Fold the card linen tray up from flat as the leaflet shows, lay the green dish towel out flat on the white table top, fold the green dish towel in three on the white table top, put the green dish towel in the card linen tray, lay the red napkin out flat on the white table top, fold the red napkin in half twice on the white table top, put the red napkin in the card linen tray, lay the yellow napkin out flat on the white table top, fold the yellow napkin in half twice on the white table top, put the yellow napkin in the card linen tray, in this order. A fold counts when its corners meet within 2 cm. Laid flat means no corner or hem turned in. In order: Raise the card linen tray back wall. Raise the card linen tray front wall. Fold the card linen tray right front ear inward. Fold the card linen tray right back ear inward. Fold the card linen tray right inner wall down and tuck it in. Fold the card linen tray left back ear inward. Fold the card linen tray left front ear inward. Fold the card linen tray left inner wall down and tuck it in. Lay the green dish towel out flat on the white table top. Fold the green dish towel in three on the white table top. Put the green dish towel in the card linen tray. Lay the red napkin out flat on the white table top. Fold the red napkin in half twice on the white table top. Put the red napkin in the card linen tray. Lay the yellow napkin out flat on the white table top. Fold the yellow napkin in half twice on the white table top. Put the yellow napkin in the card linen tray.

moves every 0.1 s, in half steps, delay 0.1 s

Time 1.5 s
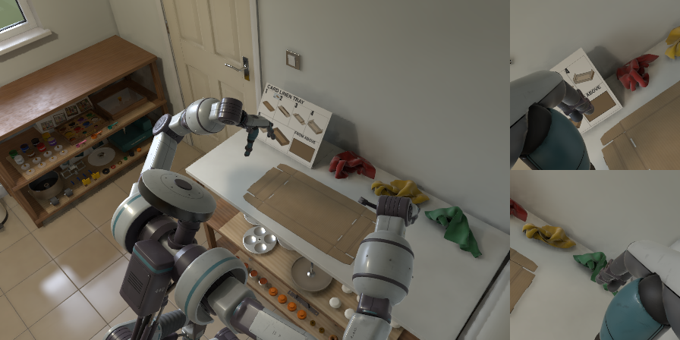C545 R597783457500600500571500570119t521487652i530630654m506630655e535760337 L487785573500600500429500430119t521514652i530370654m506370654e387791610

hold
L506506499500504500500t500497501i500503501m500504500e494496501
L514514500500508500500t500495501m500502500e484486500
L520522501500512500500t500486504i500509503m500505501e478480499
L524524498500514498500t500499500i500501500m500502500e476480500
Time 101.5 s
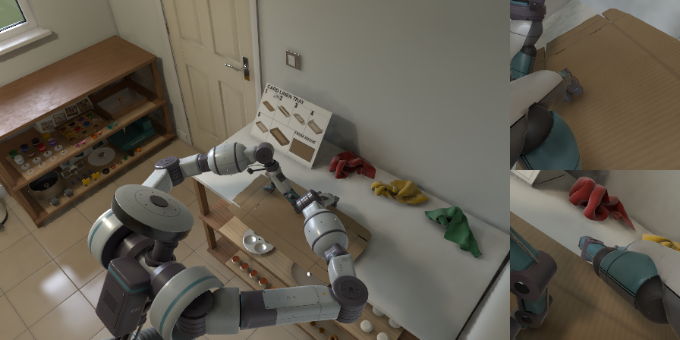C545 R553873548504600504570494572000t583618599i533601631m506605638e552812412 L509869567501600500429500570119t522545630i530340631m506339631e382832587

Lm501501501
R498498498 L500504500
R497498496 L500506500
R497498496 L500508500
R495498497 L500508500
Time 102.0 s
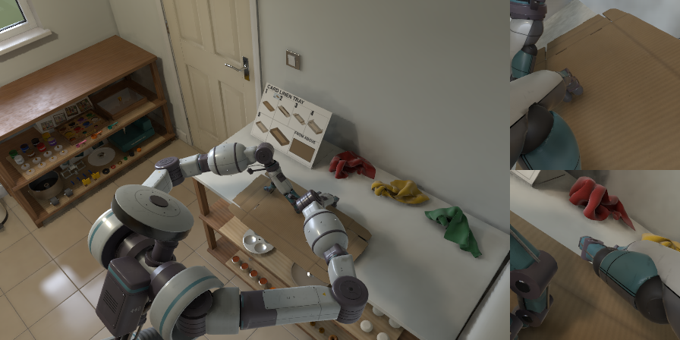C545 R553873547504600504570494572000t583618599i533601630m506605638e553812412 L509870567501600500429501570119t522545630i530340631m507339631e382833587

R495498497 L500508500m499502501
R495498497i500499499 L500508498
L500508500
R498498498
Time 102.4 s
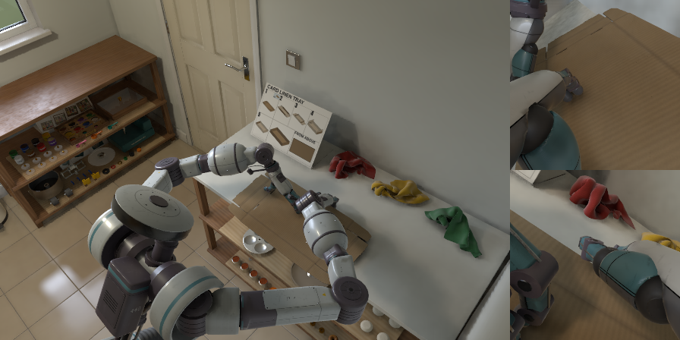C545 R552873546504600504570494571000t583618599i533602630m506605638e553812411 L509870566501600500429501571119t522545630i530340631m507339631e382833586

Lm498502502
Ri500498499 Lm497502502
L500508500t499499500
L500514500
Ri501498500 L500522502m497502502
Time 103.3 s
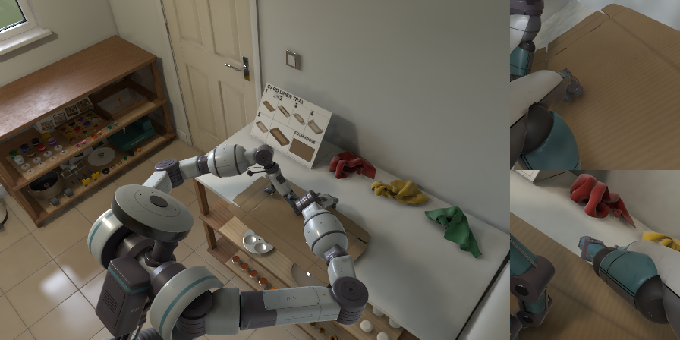C545 R552874546504600503570495571000t583618599i533601630m506605637e553812411 L509873566503600500429502571119t521545630i530340631m506339630e382835586

Rm501500500 L500530502
L500530500m497504504
Ri500498498 L500530500
L500532500t501499500m497504505
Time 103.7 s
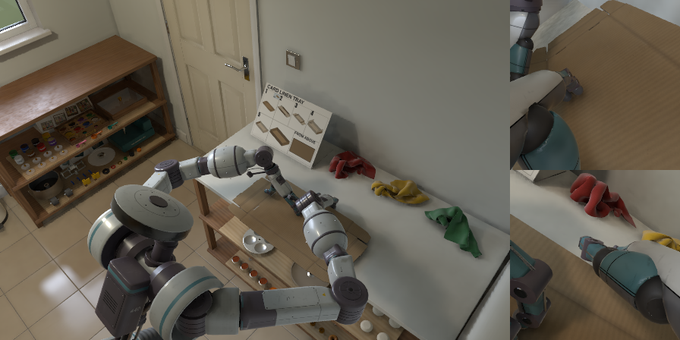C545 R552874546504600503570495571000t583618599i534600631m507605637e553812411 L509874566503600499429503571119t520545630i530340630m506339630e381836586

L500532502m497505505
Ri500498497 L498532502
L498534502t502498501
Rm499499501
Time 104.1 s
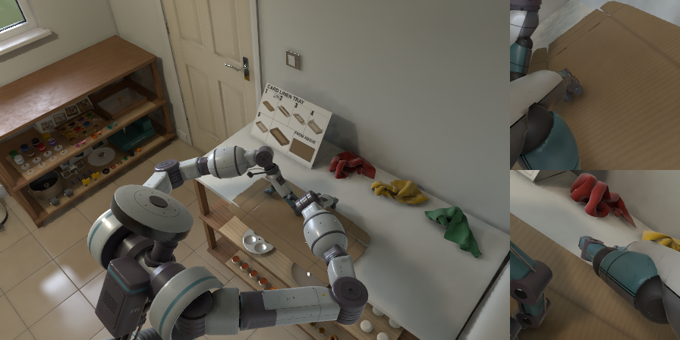C545 R552874546504600503570495571000t583618599i533600631m507606637e553812411 L509874566503600500429502571119t520545629i530340630m506339630e381836586

Lm497505505
R501492504
hold
Ri500498496 Lm497506505
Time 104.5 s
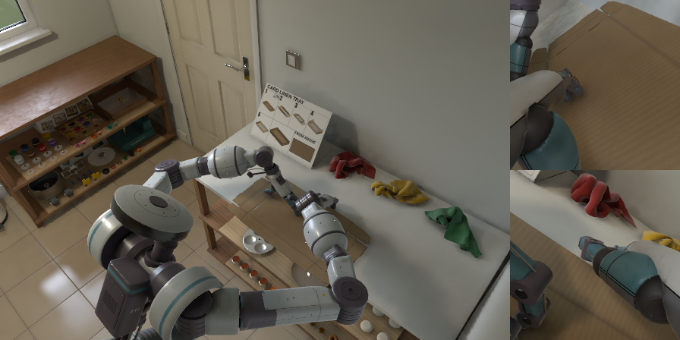C545 R552874546504600503570495571000t583618599i533600631m507605637e553812411 L509874567503600500429502571119t521545629i530340630m506339631e381836586

Rm500499501 Lt502498501
Lt503498502
Rm500499502 L500536500t503497502m497506506
L500540500
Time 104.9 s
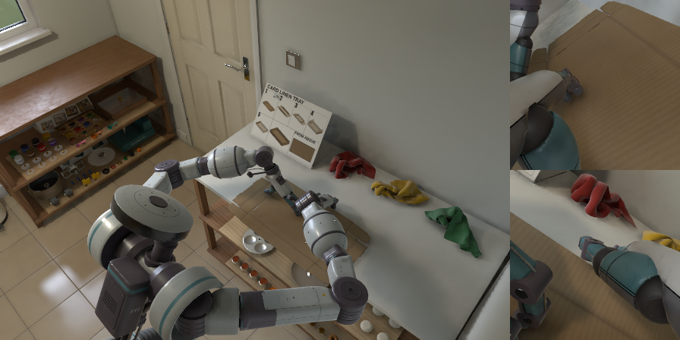C545 R552874546504600503570495572000t583618599i533600630m507605637e553812411 L509874567503600500429502571119t521545629i530340630m506339631e381836586

L498544500m497506506
L498544502
L498546502m497507505
Rm500499500
hold
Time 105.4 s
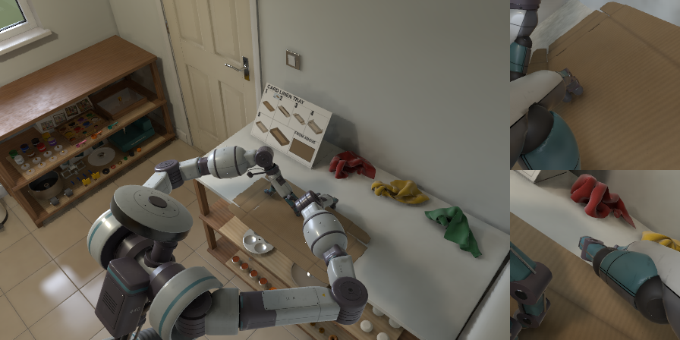C545 R552874546504600503570495572000t583618599i533601630m507605638e553812411 L509874566503600500430502571119t521545629i530340630m505339631e382836586

Lt502496503
Rm501499500
Lm498507506
R500490502 L498548502
R498486502e501488494
R496484503 Lm498508506
R496482503i500496498m499501500 Lt502495503
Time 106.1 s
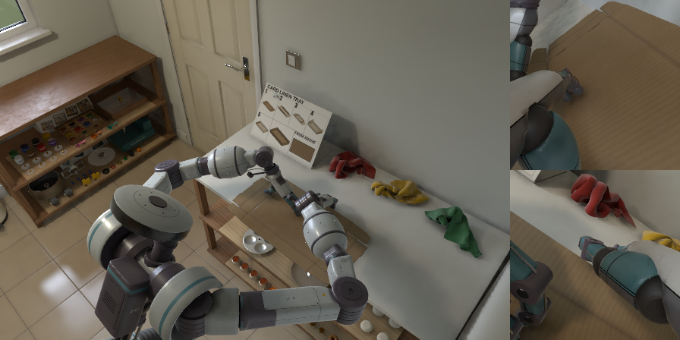C545 R551873545504600503570495571000t583618599i533602629m507604638e553811411 L509874567503600501430502571119t522545629i530340630m506339631e382836585

R496482501 L498548500m497508506
R498482500
R496482501i500495497 Lt502495504
R496482501
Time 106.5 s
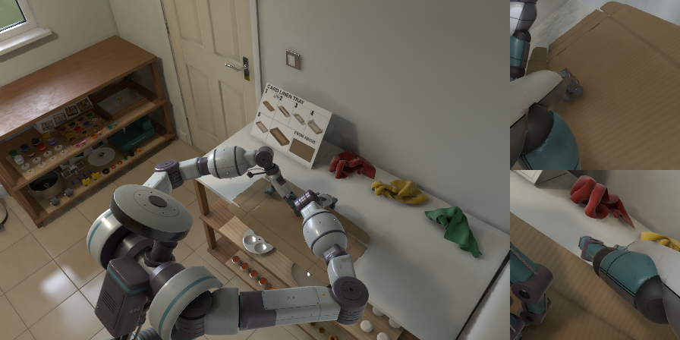C545 R550872545504600503570495571000t583618599i533602630m507605638e553810411 L509875567503600501429502571119t521545629i530340630m506339631e382836585

R496482499i500494497 Lm497509507
R496484499 Lt502494504
R496484499
R494486499
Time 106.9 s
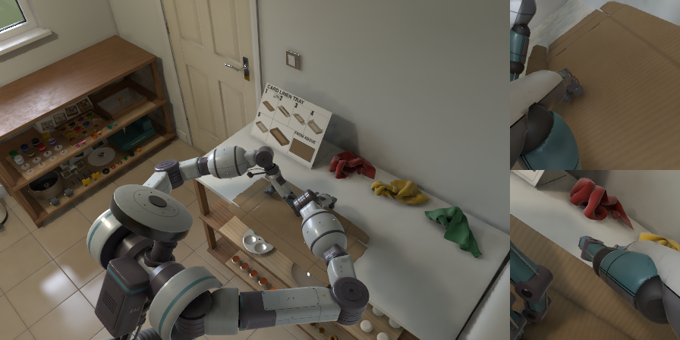C545 R549870544504600503570495571000t583618599i533602630m507605638e553810410 L509875567503600501430502571119t521545629i530340630m506339631e382836585

R496488499i500494496
Ri499493496
Lt502494505
Lt502493505m497510507
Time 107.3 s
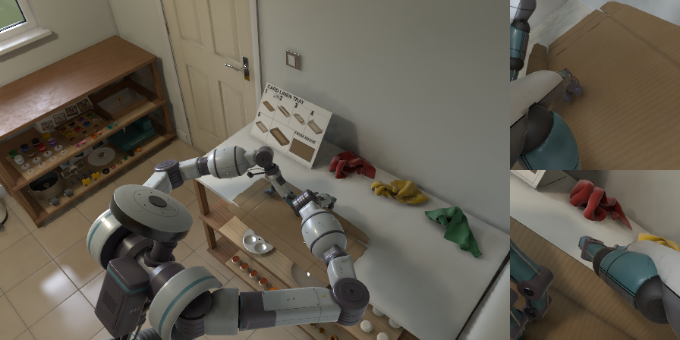C545 R549869543504600503570495571000t583618599i533601630m507605638e553809409 L509875566503600501430502571119t521545629i530340630m506339631e382836585

Ri500493497
hold
R498492500
R495490497
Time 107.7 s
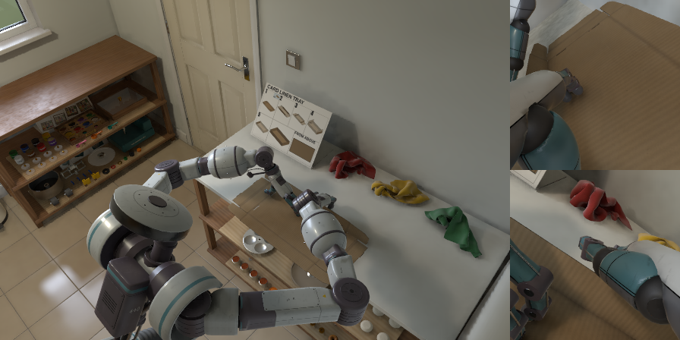C545 R549869543504600503570495571000t583618599i533601629m507605638e553809409 L509875566503600501430502571119t521545629i530340630m506339631e382836585

R493490495
R493490495
R491492495 Lt502492506
R491494495 Lm497511508
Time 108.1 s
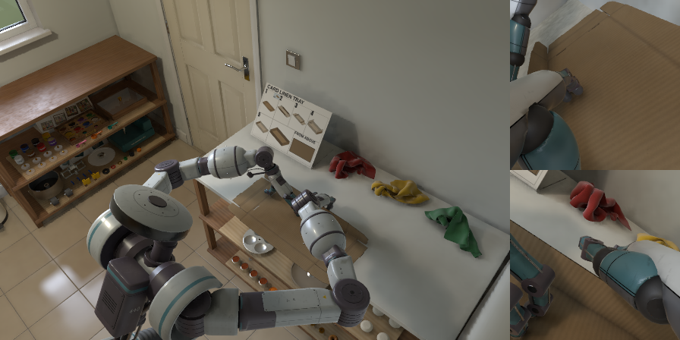C545 R547867542504600503570495571000t583618599i533601629m507605638e553809408 L509875566503600501430502571119t521545629i530340630m506339631e382836585

R491496493
R493496493
R493498493e502492490
R491500493i500493498
